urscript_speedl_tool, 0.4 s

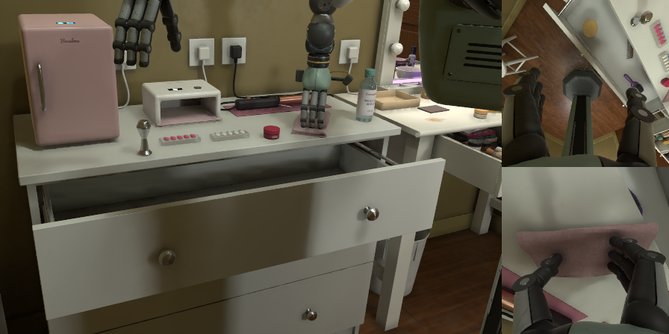R 192 407 1333, 1 100 0, -20 0 -98, 72, tips 0 -46 145, 23 44 146, 0 44 147, -23 43 147. L -159 151 863, 0 100 0, 34 0 94, 126, tips 0 76 145, 23 -74 147, 0 -74 147, -23 -74 147. Camera 624, 2 39 92, 100 -4 0

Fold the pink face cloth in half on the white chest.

speedl(in_tool([-0.009, 0.045, -0.001, 0.01, -0.01, -1.12]), a=5) # right
rq_move(105) # right
set_thumb([0.000, 0.000, 0.000]) # right
set_index([0.000, 0.003, 0.002]) # right
set_middle([0.000, 0.003, 0.000]) # right
set_ring([0.000, 0.000, 0.000]) # right
speedl(in_tool([0.000, 0.000, 0.000, 0.00, 0.00, 0.00]), a=5) # left
rq_move(0) # left
set_thumb([0.000, 0.000, 0.000]) # left
set_index([0.000, 0.000, 0.000]) # left
set_middle([0.000, 0.000, 0.000]) # left
set_ring([0.000, 0.000, 0.000]) # left
